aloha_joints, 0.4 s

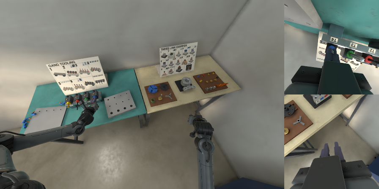R joints -3 12 -3 112 -2 -71 10, 531 -297 984, 61 -11 -79, -4 -99 11, 20. L joints 14 71 -71 101 45 -42 -100, 478 503 957, 83 39 -41, -46 88 -10, 5. Torso joints 558. Base. Head 15 60. Camera 225 16 1675, 49 13 -86, 26 -97 0
[0.238, 1.239, -1.231, 1.768, 0.787, -0.740, -1.746, 0.05, -0.050, 0.204, -0.055, 1.950, -0.030, -1.247, 0.167, 0.22, 0.558, 0.000, 0.000, 0.000, 0.260, 1.039]

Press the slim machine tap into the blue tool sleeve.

[0.245, 1.252, -1.223, 1.754, 0.756, -0.709, -1.722, 0.00, -0.045, 0.206, -0.063, 1.945, -0.024, -1.246, 0.169, 0.22, 0.559, 0.000, 0.000, 0.001, 0.259, 1.039]
